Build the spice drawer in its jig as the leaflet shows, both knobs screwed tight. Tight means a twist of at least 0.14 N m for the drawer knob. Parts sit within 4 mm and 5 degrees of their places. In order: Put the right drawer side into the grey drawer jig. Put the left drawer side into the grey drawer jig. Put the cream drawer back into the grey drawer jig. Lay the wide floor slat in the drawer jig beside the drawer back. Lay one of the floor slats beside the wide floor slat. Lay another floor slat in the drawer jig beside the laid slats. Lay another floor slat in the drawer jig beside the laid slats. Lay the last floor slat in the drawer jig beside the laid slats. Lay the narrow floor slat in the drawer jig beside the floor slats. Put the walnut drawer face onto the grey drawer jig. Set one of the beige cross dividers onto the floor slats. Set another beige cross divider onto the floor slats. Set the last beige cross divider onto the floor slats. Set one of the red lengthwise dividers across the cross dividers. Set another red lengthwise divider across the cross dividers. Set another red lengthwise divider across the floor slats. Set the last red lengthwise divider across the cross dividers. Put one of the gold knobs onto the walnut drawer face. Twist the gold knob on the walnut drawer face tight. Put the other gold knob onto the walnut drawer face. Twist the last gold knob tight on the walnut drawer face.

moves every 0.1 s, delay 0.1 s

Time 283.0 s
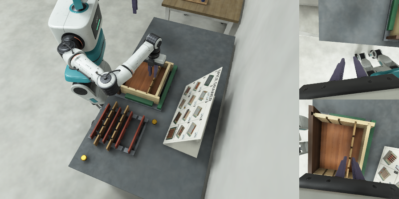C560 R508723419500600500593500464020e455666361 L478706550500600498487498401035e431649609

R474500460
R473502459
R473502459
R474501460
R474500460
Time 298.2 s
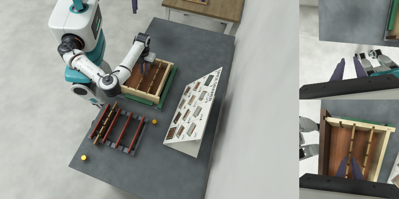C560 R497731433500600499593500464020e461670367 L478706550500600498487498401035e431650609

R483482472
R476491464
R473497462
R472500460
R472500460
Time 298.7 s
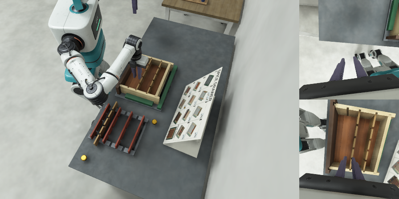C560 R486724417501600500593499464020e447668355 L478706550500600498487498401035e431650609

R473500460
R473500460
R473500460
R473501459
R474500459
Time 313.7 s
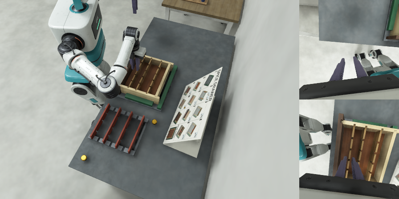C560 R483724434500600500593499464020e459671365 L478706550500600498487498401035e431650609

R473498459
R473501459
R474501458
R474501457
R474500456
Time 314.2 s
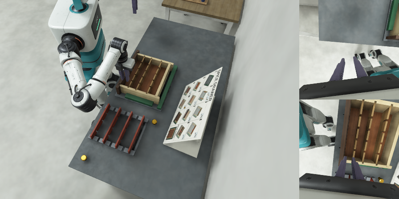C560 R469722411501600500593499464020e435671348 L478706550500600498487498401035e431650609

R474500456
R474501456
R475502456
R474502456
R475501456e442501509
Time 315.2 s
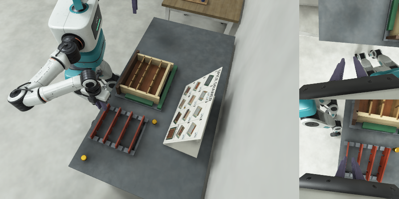C560 R441724364501600500593500464020e370671349 L478706550500600498487498401035e431650609

R484514473
R489520482
R494522490
R498520496
R500514499
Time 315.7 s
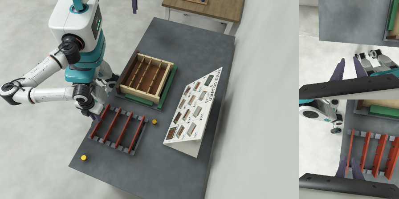C560 R435733353500600500593500464020e359669355 L478705550500600498487498401035e431650609

R500509499
R500505500
hold
R500500500
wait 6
R500504500
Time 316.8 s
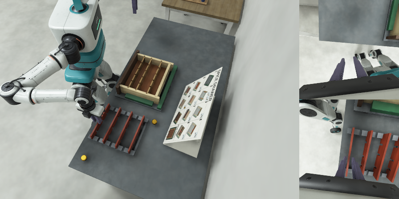C560 R435736353500600500593500464020e359668355 L478706550500600498487498401035e431650609

R500509500
R500512500
R501513500
R500512500
R500510500e501503499
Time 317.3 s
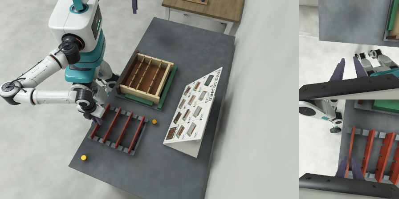C560 R435741353500600500593500464020e359668355 L478706550500600498487498401035e431650609

R500508500
R500505500
R500503500
hold
hold
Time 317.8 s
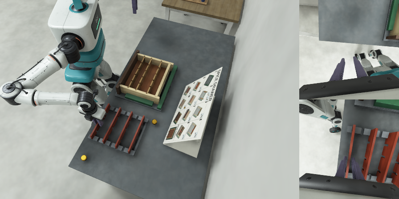C560 R435745353500600500593500464020e359669355 L478706550500600498487498401035e431649609

R500499500500500500480
hold
hold
hold
hold
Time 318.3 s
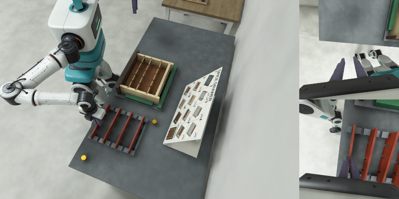C560 R435745353500600500593500464007e359669355 L478706550500600498487498401035e431649609

hold
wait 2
R500493500
R500484500
R500472499
R500463499e500502500
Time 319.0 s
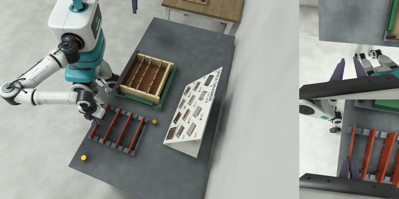C560 R435742352500600500593500464007e359668355 L478706550500600498487498401035e431649609

R500457500
R502455503500498500500e507494496
R512464515500493501500e517487490
R522476528500488501500e527485485
R528489537501485501500
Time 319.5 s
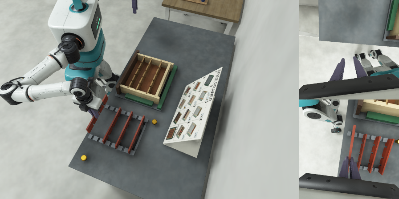C560 R437720355501600499595499468007e362666353 L478706550500600498487498401035e431650609

R530497540501483500500
R531500539501482499500
R531500538501482499500
R531500538501482500500
R531500539500482500500
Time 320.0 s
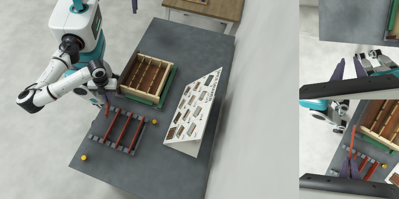C560 R453717376500600500600500499007e386667343 L478705550500600499487499401035e431650609

R531500538500482500500e564513497
R530499537501482500500
R529499536501482500500
R529500536500482499500e556510513
R530500536500482499500e551502516
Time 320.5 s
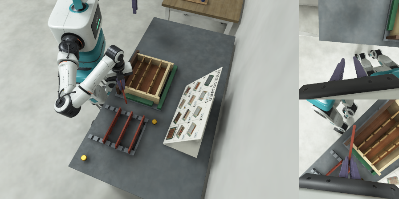C560 R468717397499600500594501533007e421674343 L478706550500600498487498401035e431649609

R530500537501482499500e546493518
R530500537501482500500e541486520 Le500503500
R530499536500482499500e539484523
R530499536500483499500e536485525
R529500537501483499500e533485527
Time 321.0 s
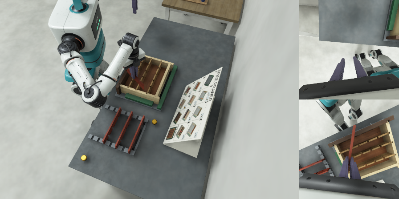C560 R484717417499600499578501563007e447670355 L478705550500600499487499401035e431649609

R529500538501482499500
R529499539501482499500
R528500538500483500500e529495534
R527499535500485499500
R525499531501487499500
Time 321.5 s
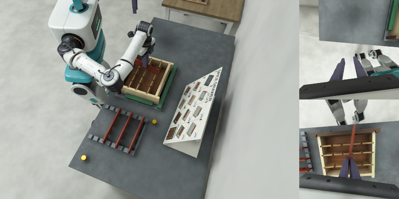C560 R499717438499600499553501585007e465665373 L478705550500600499487499401035e431650609

R521502526501489499500
R515508518501492499500
R509513510500495499500
R504513504
R501509501
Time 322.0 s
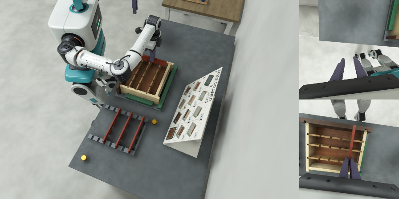C560 R509720450500600500536500593007e473666385 L478706550500600498487498401035e431650609

R500505500
hold
hold
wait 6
R500501499
R499502499501500501500
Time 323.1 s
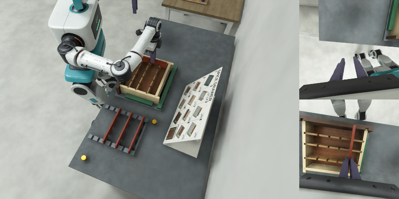C560 R509722450501600500536500593007e473667385 L478706550500600498487498401035e431650609

R499503499
R500502499
R500503500500501500500
R500504500
R500504500
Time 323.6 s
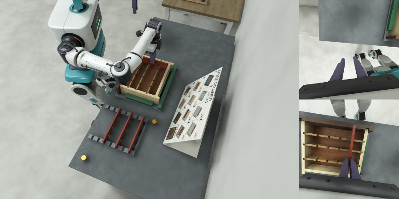C560 R509724450500600500537500593007e473668384 L478706550500600498487498401035e431650609

R500504500
R500504500
R500504500
R500504500
R500505500
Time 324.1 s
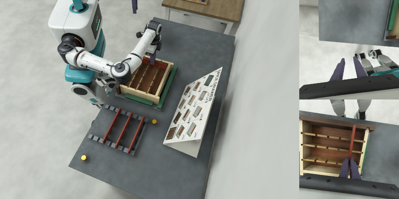C560 R509726450500600500537500593007e473669384 L478706550500600498487498401035e431650609

R500505500
R500505500
R500505500
R499505500
R499505500
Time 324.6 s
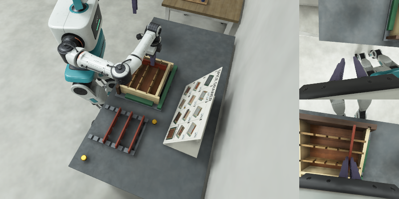C560 R509729450500600500537500593007e473671384 L478706550500600498487498401035e431650609

R499505500
R500505500
R500504500
R500504500
R499503501
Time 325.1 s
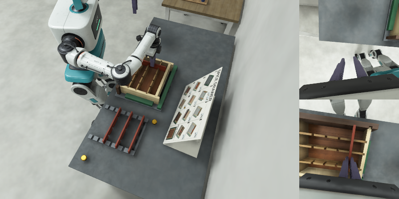C560 R509732450500600500537500593007e472672384 L478706550500600498487498401035e431650609

R499502501
hold
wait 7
R500501500
R501501500
R501501500500500500500
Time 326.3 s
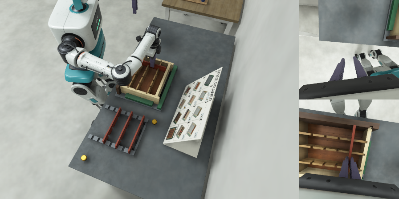C560 R509733450500600500537500593007e473672384 L478706550500600498487498401035e431650609

R501501500
hold
R500501500
R501502500
R501502499
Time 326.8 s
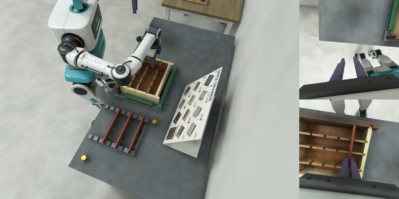C560 R509733450500600500537500593007e473673384 L478706550500600498487498401035e431650609

R501503500
R500505500
R501500500
hold
hold
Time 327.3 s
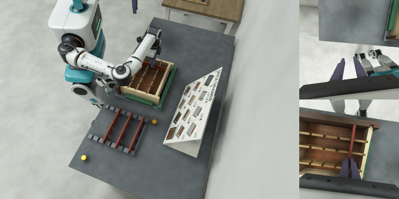C560 R509734450500600500537500593007e473673384 L478706550500600498487498401035e431650609

R500499500
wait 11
R500500499
R500500499499499500500
R500501499
hold
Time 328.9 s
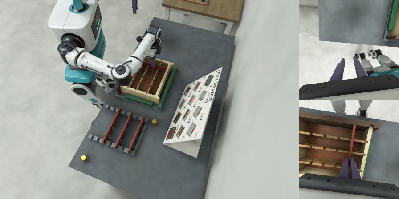C560 R509733450500600500536500593007e473673384 L478706550500600498487498401035e431650609

R499501500
R499502500
R500503500
R500503500
R500503500
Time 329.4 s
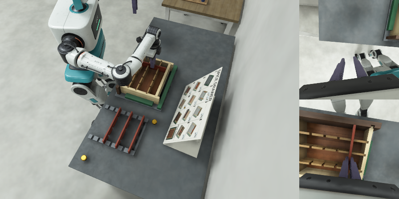C560 R509735450500600499536501593007e473673384 L478706550500600498487498401035e431650609

R500503500
R500504500
R500505500
R500505500
R500504500
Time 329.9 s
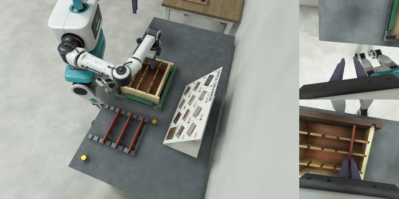C560 R509737450500600499536501593007e473674384 L478706550500600498487498401035e431650609

R500504500
R500503500
R500502500
R500502500
R500502500
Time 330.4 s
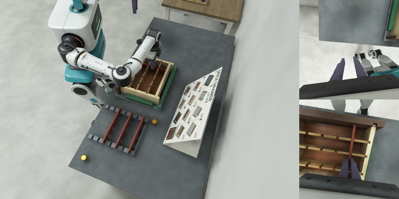C560 R509739450500600499536501593007e473675384 L478706550500600498487498401035e431650609

R500502500
R500502500
R500503500
R500500500
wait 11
R500500500500500500514
R500500500500500500513
hold
hold
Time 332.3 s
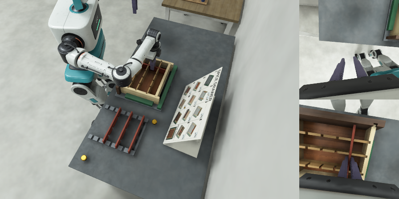C560 R509739450500600499536501593021e473675384 L478706550500600498487498401035e431650609

hold
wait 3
R500492500
R501483500
R500471500
R498465497500502500500
